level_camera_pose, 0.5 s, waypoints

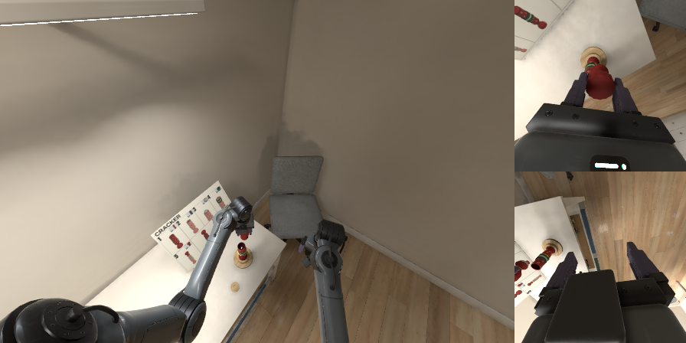R 220 708 231, 0 100 0, 78 0 -62, 94. L -62 782 368, 1 100 0, 100 -1 10, 47. Base. Camera 1027, 0 71 70, 100 0 0
R555677308500600500578500438094 L485696342501600500600499510047 B500500500

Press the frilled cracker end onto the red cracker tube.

L481699333500600500599500514037
